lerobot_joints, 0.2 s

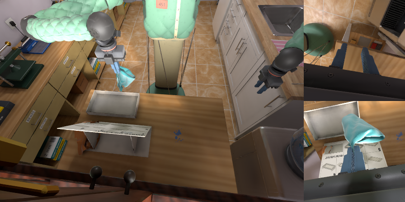R joints 77 56 -67 130 92 -104 69, 582 -219 399, 0 0 -100, -6 100 0, 3. L joints 25 92 -40 128 82 -76 -50, 508 515 228, 0 0 -100, 100 4 0, 33. Torso joints 821. Base. Camera 1025 19 868, -52 -10 -85, -11 99 -5
{"right_j1.pos": 76.7, "right_j2.pos": 56.1, "right_j3.pos": -66.9, "right_j4.pos": 130.2, "right_j5.pos": 91.8, "right_j6.pos": -103.8, "right_j7.pos": 69.4, "right_grip.pos": 3, "left_j1.pos": 24.7, "left_j2.pos": 92.3, "left_j3.pos": -40.3, "left_j4.pos": 128.5, "left_j5.pos": 81.7, "left_j6.pos": -76.3, "left_j7.pos": -49.8, "left_grip.pos": 30, "t1.pos": 821.5, "forward.pos": 0.0, "left.pos": 0.0, "turn_left.pos": 0.0}

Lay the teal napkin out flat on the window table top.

{"right_j1.pos": 81.0, "right_j2.pos": 51.7, "right_j3.pos": -70.6, "right_j4.pos": 128.1, "right_j5.pos": 93.0, "right_j6.pos": -103.1, "right_j7.pos": 69.8, "right_grip.pos": 5, "left_j1.pos": 24.7, "left_j2.pos": 92.5, "left_j3.pos": -40.4, "left_j4.pos": 128.6, "left_j5.pos": 81.7, "left_j6.pos": -76.1, "left_j7.pos": -49.7, "left_grip.pos": 30, "t1.pos": 822.1, "forward.pos": 0.0, "left.pos": 0.0, "turn_left.pos": 0.0}
